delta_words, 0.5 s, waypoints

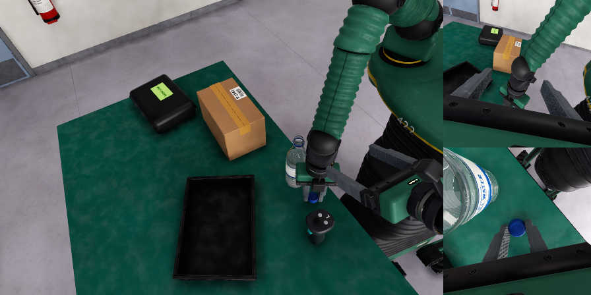R 159 826 451, 0 100 -1, 99 0 -11, 30. L 190 507 345, -39 42 82, 90 0 43, 92. Camera 1696, -11 77 63, 99 14 0

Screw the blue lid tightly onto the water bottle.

R left 4 up 128 away 12 ccw 32 close 30 L right 0
